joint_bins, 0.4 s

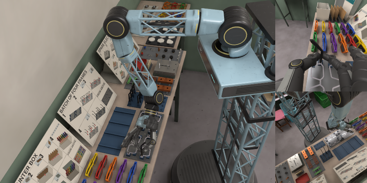R joints 15 84 4 120 -62 -59 58, 503 151 91, 35 74 -57, 91 -40 4, 3, tips 0 -14 176, 30 95 176, 0 12 177, -30 95 176. Torso joints 857. Camera 528 1028 1390, -2 -71 -71, -99 10 -7

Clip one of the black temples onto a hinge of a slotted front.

128 129 128 127 128 128 128 0 128 128 128 128 128 128 128 128 128 128 128 128 128
